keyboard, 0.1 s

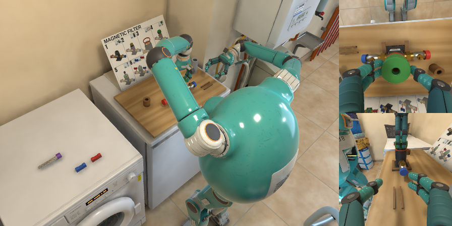R 280 998 1179, -71 34 -61, -65 0 76, 54, tips 0 -36 146, 12 35 147, -12 35 147. L 101 967 1067, 0 100 0, -82 0 -57, 55, tips 0 38 146, 12 -34 146, -12 -35 147. Base. Camera 1116, 3 75 66, 100 -4 0

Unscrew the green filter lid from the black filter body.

L> e11 z8 thumb 0 2 0 index 0 -2 0 middle 0 -2 0
